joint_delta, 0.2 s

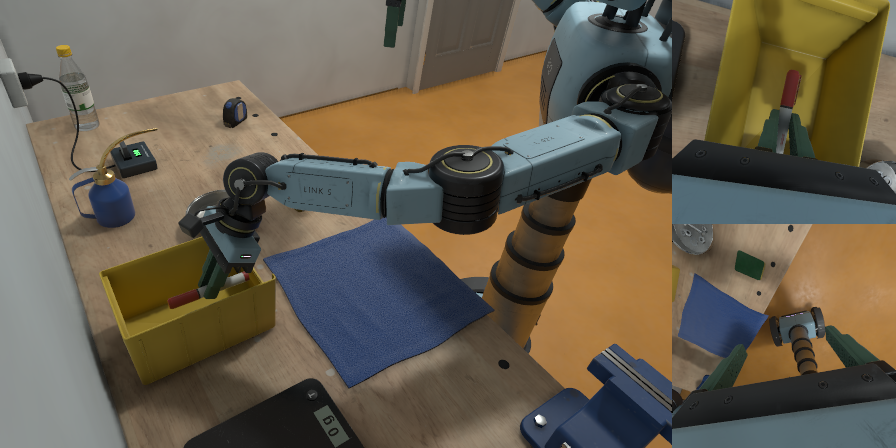R joints 126 1 -97 68 -54 97 -113, 419 48 1253, 0 0 -100, 0 -100 0, 110. L joints 84 46 -92 51 70 -66 55, 626 519 967, 32 30 -90, 70 -71 1, 15. Torso joints 321. Camera 330 1015 1582, 14 -75 -65, -97 -22 5

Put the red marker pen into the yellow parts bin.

L500500500499500499500494
